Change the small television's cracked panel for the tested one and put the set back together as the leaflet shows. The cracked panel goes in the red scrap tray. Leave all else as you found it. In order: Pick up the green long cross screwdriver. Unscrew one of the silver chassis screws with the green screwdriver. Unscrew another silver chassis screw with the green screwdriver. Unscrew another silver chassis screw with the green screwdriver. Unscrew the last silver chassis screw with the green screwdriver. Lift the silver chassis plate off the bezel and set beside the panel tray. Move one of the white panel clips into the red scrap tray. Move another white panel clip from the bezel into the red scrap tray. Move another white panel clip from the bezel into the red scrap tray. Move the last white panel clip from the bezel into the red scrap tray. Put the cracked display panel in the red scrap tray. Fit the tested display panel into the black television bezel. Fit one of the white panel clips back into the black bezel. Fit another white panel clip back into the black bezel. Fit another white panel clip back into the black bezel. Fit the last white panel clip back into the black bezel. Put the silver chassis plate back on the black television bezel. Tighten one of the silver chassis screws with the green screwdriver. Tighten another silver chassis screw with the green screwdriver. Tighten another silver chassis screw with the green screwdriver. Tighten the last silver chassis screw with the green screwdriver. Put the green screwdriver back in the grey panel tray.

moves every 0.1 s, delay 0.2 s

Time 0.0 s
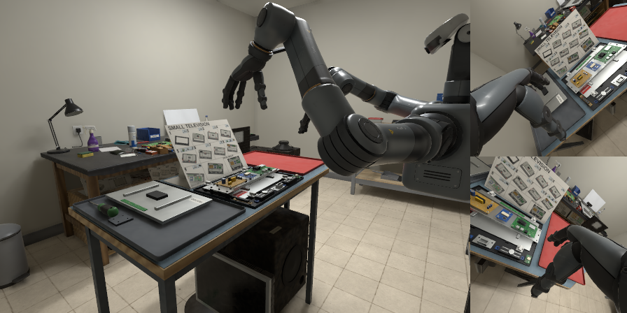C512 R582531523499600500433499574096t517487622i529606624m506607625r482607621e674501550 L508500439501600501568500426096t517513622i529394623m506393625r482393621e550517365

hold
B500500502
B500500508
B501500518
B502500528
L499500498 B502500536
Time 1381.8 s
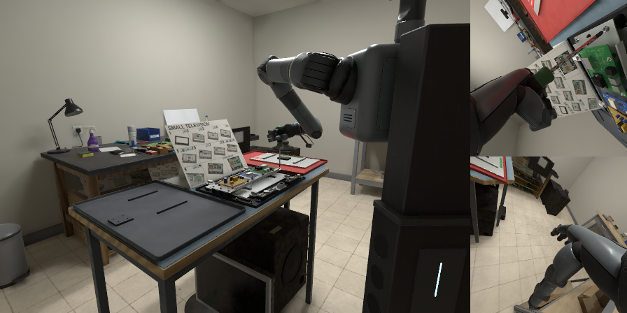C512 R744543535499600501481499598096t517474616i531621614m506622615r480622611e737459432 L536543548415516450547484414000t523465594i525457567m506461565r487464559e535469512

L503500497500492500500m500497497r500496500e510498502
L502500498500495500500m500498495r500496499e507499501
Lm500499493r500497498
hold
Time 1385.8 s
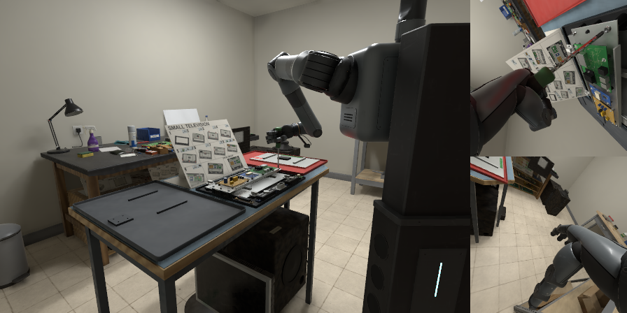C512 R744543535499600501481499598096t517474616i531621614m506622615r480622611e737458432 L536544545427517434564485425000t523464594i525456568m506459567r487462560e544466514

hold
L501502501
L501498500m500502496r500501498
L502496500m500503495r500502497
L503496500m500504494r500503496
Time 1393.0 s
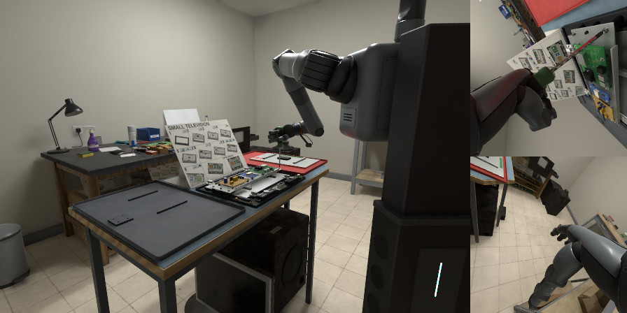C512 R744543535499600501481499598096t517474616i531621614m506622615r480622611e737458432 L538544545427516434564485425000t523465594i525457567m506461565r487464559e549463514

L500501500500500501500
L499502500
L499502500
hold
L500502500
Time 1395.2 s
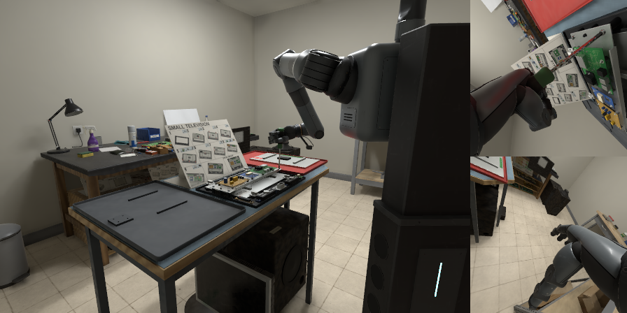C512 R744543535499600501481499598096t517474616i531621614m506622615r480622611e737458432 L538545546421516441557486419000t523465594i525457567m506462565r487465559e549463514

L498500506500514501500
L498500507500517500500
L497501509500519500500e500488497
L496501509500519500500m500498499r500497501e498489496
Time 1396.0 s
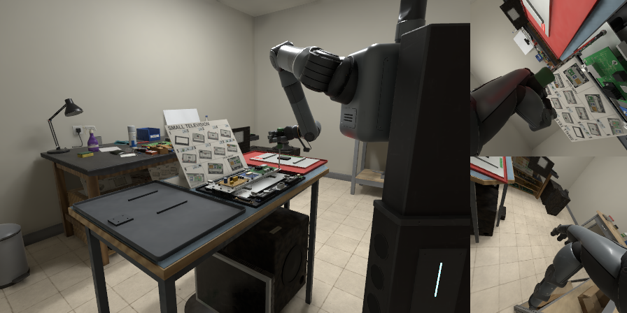C512 R744543535499600501481499598096t517474616i531621614m506622615r480622611e737458432 L534545554402515485513486402000t523465594i525456568m506459567r487463560e545456512

L500503509500519500500m500500493r500497499e472507492
L501503508499519500500e471508490
L502502508500519501500e472508490
L503502508500519501500m500502496r500501498e473509488
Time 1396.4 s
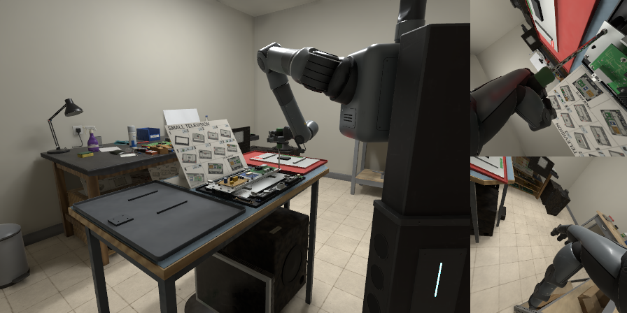C512 R744543535499600501481499598096t517474616i531621614m506622615r480622611e737459432 L534545559402516513485486402000t523464594i525456568m506458567r487462561e533458508

L503502509500519501500m500502495r500502497e473509486
L503502509500519500500m500503494r500502496e472509484
L503502508500519501500m500501493r500501495e472509482
L503502508501519501500m500500493r500499496e474509481
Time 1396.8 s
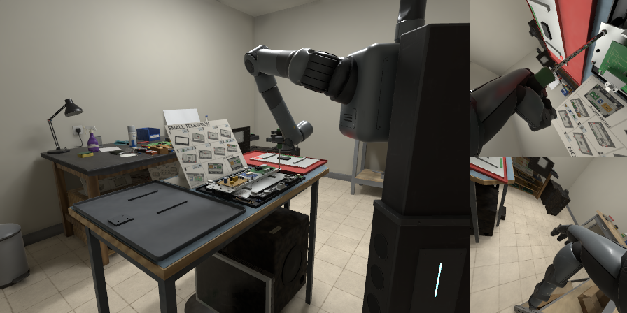C512 R744543535499600501481499598096t517474616i531621614m506622615r480622611e737458432 L536545564410516540458486410000t523465594i525457567m506460566r487463560e521461503

L503502507501519500500m500499493r500497496e474509479
L503502507501519500500e475510478
L504502507501519501500e478510478
L504502506501518501500e481509479
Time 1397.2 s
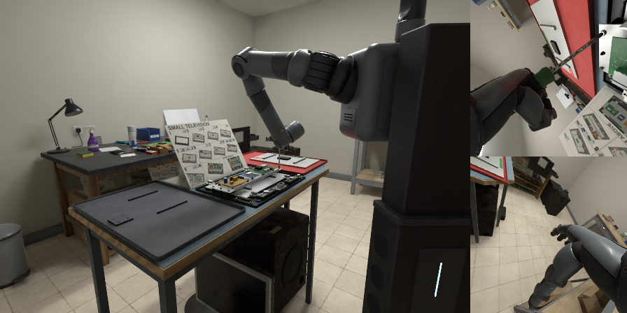C512 R744543535499600501481499598096t517474616i531621614m506622615r480622611e737458432 L539545568425516564434486426000t523465594i525457567m506461565r487464559e509464494

L502502503501511501500e488506487
hold
Lm500498500r500497501
Lm500496499r500496501
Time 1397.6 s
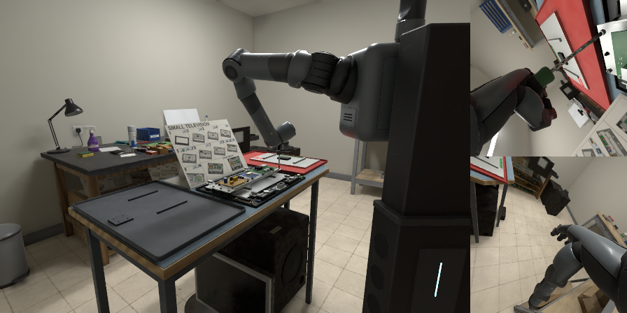C512 R744543535499600501481499598096t517474616i531621614m506622615r480622611e737458432 L541545571439516578421486440000t523465594i525457567m506461565r487464559e501467486

L499502502500502500500r500495501
L502502503500508500500m500497497e495502493
L504501504501514500500m500498496r500496499e491504487
L506501503501517501500m500499494r500497498e489505485
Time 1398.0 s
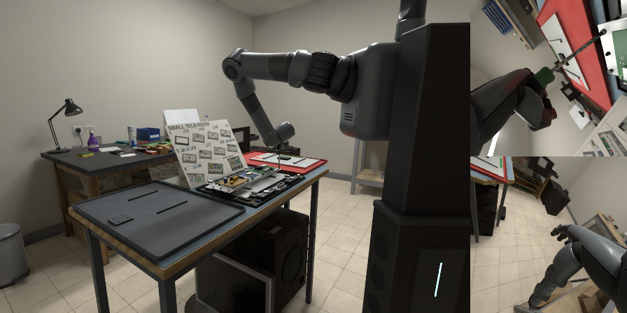C512 R744543535499600501481499598096t517474616i531621614m506622615r480622611e737458432 L541545571442516580419486443000t523464594i525456568m506458567r487462560e501467486

L507502503500518501500e490505486
L507502503500518500500e492504488
L506501502500518500500m500501497r500501499e494502489
L506501501500518500500m500502496r500501498
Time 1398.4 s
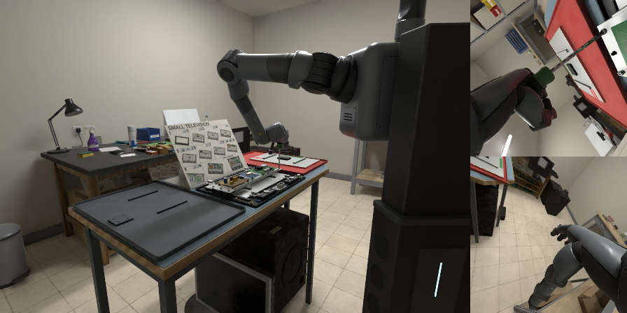C512 R744543535499600501481499598096t517474616i531621614m506622615r480622611e737458432 L546545573463515592407486465000t523464594i525456568m506458567r487462560e497469480

L507501501500518500500m500503495r500502497
L508500501500518500500m500502494r500501496
L508500501500518500500m500501493r500499496
L508500500500518500500m500499493r500498497
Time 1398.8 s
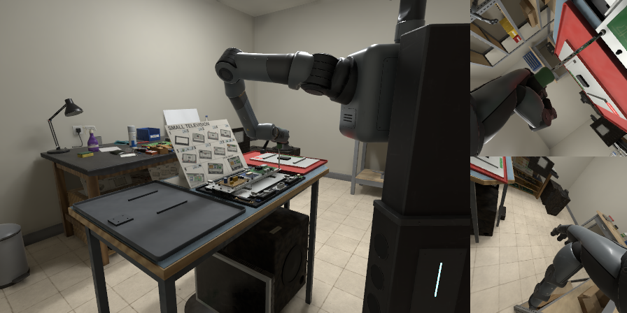C512 R744543535499600501481499598096t517474616i531621614m506622615r480622611e737459432 L550545574489515598401486491000t523465594i525457567m506461566r487464560e496468477

L508500500500517500500
L505500500500511500500
hold
hold
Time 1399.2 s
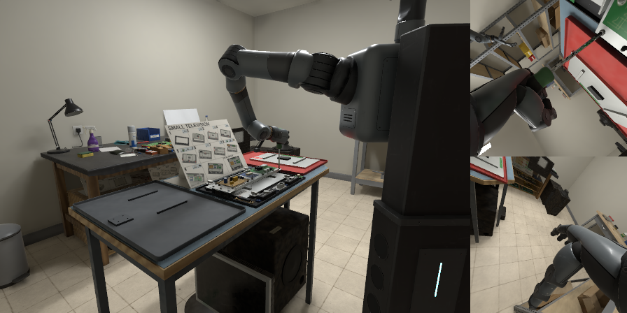C512 R744543535499600501481499598096t517474616i531621614m506622615r480622611e737459432 L554545574514515598402486516000t523465594i525457567m506461565r487464559e498465480

L502501499500505500500
L505501498500512500500e502502505
L508501497500516500500e503503507
L508501497500518500500e508501512
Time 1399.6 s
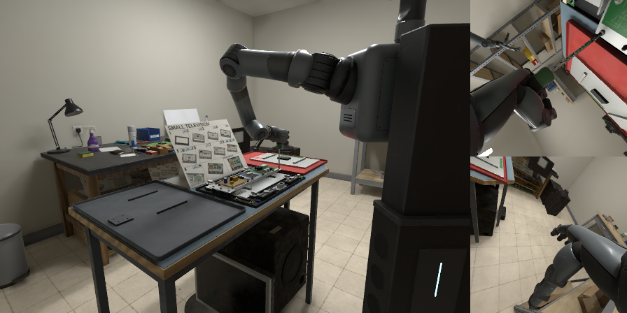C512 R744543535499600501481499598096t517474616i531621614m506622615r480622611e737459432 L556545573521515597404486523000t523465594i525457567m506461565r487464559e499464482

L508501496500519500500
L508501496500520500500
L508501496500520500500
L508501496500519500500
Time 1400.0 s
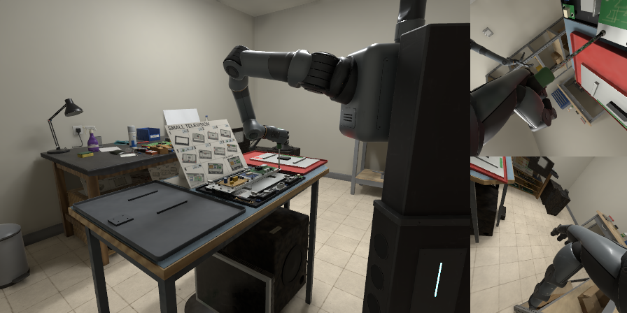C512 R744543535499600501481499598096t517474616i531621614m506622615r480622611e737458432 L560545572547515587414486549000t523465594i525457567m506461565r487464559e502465486

L507502495500519500500
L507502493500519499500
L506502494500517499500
L504502495501514499500m500498500r500498500
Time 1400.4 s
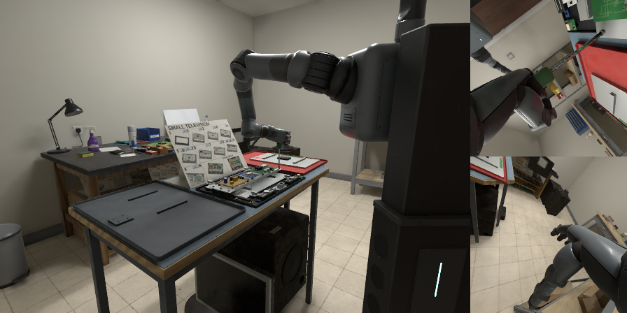C512 R744543535499600501481499598096t517474616i531621614m506622615r480622611e737458432 L565545569570516569432486572000t523465594i525457567m506461565r487464559e508466494

L502502497501508499500m500497499r500497501
Lm500496499r500496501
Lm500497497r500495500
Lm500498495
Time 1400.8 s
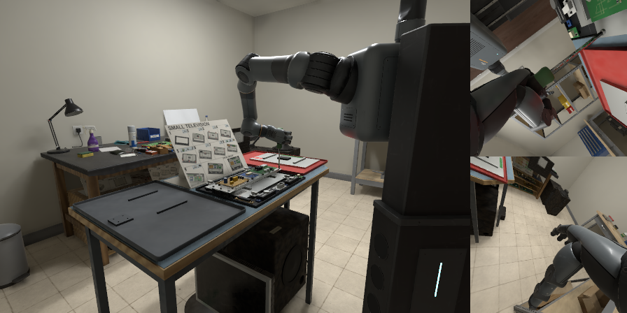C512 R744543535499600501481499598096t517474616i531621614m506622615r480622611e737458432 L567545567581516557445486582000t523465594i525456568m506459566r487463560e513469499

Lm500499494r500496499
L499502500
L500500500501499500500
L500497499501498501500m500501497r500501499
L499494500m500502496r500502498
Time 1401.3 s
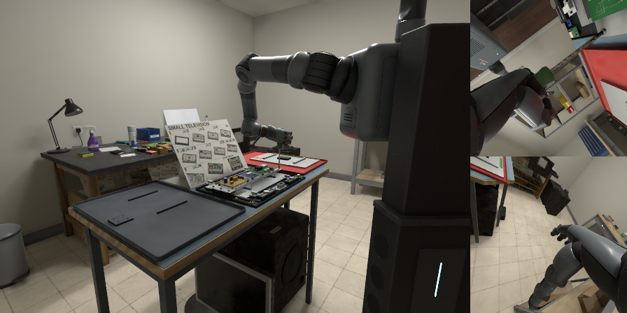C512 R744543535499600501481499598096t517474616i531621614m506622615r480622611e737458432 L567545567581516557445486582000t523464594i525456568m506459567r487462560e513469499

L498493501501497500500m500503494r500502497
L498495504500491500500r500501496e495491494
L497496507500485500500m500501493r500500496e492490490
L496498507500482500500m500499493r500498496
